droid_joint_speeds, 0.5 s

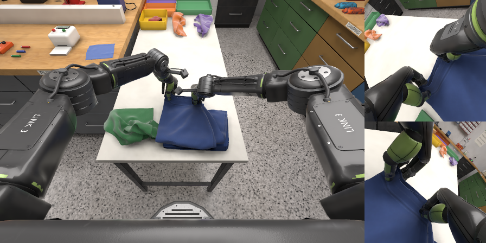R joints 84 16 -116 71 52 -43 76, 615 -63 53, 0 0 -100, 99 11 0, 0, tips 13 44 125, 21 48 125, 3 48 126, -13 47 122, -28 49 109. L joints 81 10 -100 50 85 -58 18, 614 58 87, -28 12 -95, -87 39 31, 1, tips 16 -40 123, 22 -57 125, 4 -56 125, -12 -51 122, -27 -54 109. Torso joints 473. Base. Head 0 55. Camera 97 0 630, 57 0 -82, 0 -100 0

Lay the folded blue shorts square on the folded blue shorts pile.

[-0.02, -0.04, 0.01, -0.13, 0.08, 0.04, -0.10, 1.00, 0.000, 0.000, 0.000, 0.000, 0.000, 0.000, 0.000, 0.000, 0.000, 0.000, 0.000, 0.000, 0.000, 0.000, 0.000, 0.00, 0.00, 0.00, 0.00, 0.00, 0.00, 0.00, 1.00, 0.000, 0.000, 0.000, 0.000, 0.000, 0.000, 0.000, 0.000, 0.000, 0.000, 0.000, 0.000, 0.000, 0.000, 0.000, 0.000, 0.000, 0.000, 0.000, 0.00, 0.00]
